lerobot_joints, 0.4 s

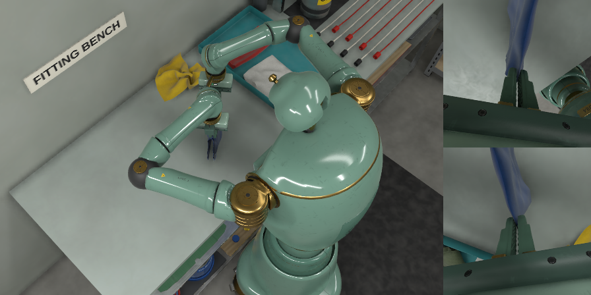R joints 104 22 -93 93 132 -101 -25, 512 -43 963, -12 12 -99, 81 59 -3, 5. L joints 94 28 -82 121 123 -113 75, 427 61 963, 2 -8 -100, -81 -59 3, 5. Torso joints 289. Base. Camera -160 648 2330, 34 -36 -87, -72 -69 1
{"right_j1.pos": 103.6, "right_j2.pos": 21.8, "right_j3.pos": -93.1, "right_j4.pos": 92.9, "right_j5.pos": 132.0, "right_j6.pos": -100.8, "right_j7.pos": -24.7, "right_grip.pos": 5, "left_j1.pos": 94.2, "left_j2.pos": 28.3, "left_j3.pos": -82.2, "left_j4.pos": 120.5, "left_j5.pos": 122.7, "left_j6.pos": -112.8, "left_j7.pos": 74.9, "left_grip.pos": 4, "t1.pos": 289.1, "forward.pos": 0.0, "left.pos": 0.0, "turn_left.pos": 0.0}

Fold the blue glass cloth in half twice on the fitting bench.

{"right_j1.pos": 105.8, "right_j2.pos": 24.9, "right_j3.pos": -95.9, "right_j4.pos": 100.0, "right_j5.pos": 133.0, "right_j6.pos": -96.7, "right_j7.pos": -10.0, "right_grip.pos": 5, "left_j1.pos": 91.4, "left_j2.pos": 29.5, "left_j3.pos": -79.0, "left_j4.pos": 118.8, "left_j5.pos": 126.9, "left_j6.pos": -115.0, "left_j7.pos": 59.5, "left_grip.pos": 5, "t1.pos": 288.3, "forward.pos": -0.2, "left.pos": 0.0, "turn_left.pos": 0.0}
